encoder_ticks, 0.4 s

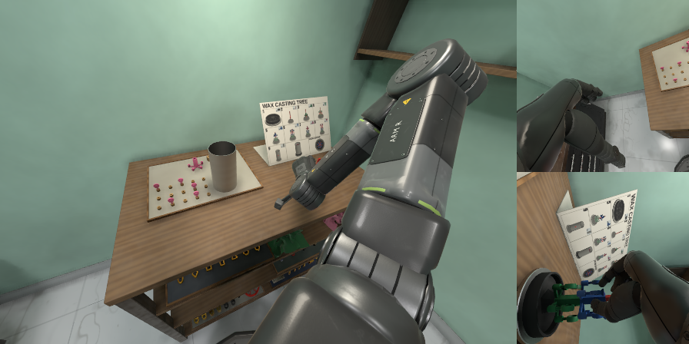R joints -5 124 -43 142 10 -90 103, 260 -583 121, -14 -80 -59, 86 -39 33, 12, tips 15 28 124, 15 66 126, 6 43 74, -10 40 66, -22 39 60. L joints 140 20 -67 88 97 -116 71, 367 50 510, 0 1 -100, -100 0 0, 96, tips 15 12 123, 21 -106 124, 4 -106 125, -13 -107 122, -28 -104 102. Torso joints 250. Head -49 37. Camera 96 -68 529, 47 -60 -64, -75 -66 6
1994,3464,1558,3663,2162,1025,3215,12,15,28,124,15,66,126,6,43,74,-10,40,66,-22,39,60,3639,2274,1280,3045,3156,733,2852,96,15,12,123,21,-106,124,4,-106,125,-13,-107,122,-28,-104,102,250,1491,2464

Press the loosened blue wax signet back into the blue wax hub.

2076,3544,1591,3664,2344,1125,3143,12,15,27,124,15,65,126,6,43,74,-10,40,66,-21,39,60,3640,2274,1280,3044,3156,733,2852,96,15,12,123,21,-106,124,4,-106,125,-13,-107,122,-28,-104,102,250,1492,2464
